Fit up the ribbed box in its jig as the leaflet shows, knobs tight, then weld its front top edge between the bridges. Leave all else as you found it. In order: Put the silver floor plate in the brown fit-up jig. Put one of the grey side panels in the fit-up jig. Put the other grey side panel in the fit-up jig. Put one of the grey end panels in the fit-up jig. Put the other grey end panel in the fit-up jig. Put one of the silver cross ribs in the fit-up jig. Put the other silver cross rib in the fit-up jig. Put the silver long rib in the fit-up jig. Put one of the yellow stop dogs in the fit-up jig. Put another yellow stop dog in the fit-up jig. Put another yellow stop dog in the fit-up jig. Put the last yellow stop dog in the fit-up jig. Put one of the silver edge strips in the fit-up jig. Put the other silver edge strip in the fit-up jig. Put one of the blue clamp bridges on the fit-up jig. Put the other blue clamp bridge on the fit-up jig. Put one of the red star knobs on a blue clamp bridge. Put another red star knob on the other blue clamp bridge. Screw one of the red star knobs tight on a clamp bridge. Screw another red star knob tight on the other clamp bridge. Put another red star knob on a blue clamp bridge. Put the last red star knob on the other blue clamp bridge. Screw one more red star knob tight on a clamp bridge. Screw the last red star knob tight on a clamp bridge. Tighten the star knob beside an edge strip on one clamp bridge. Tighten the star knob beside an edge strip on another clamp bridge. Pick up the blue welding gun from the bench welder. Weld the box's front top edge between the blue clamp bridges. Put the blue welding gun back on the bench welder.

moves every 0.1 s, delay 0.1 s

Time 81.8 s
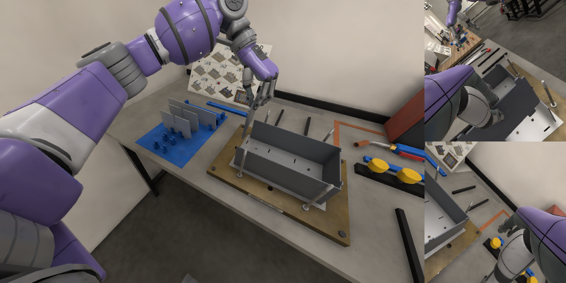C545 R602546279500600500524500597071t515488623i516605624m506544574r490540566e614535193 L528557340504600496425506566000t516459624i521446626m504449625r488453621e449530327

L500504499e499500500
hold
hold
hold
L499500499500504499500
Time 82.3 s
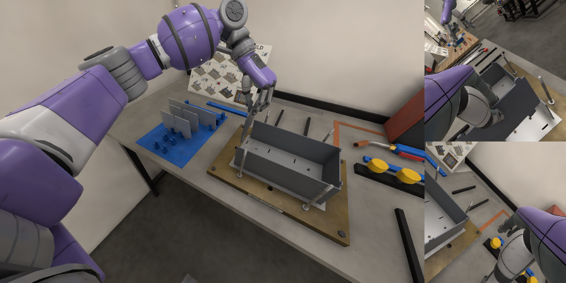C545 R602546279500600500524500597071t515488623i516605624m506544574r490540566e614535193 L528560340504600496426506567000t516459624i521446626m504449625r488453621e449531327

L499502499499508498500
L499506499499506498500
L500509499500503499500
L499513500
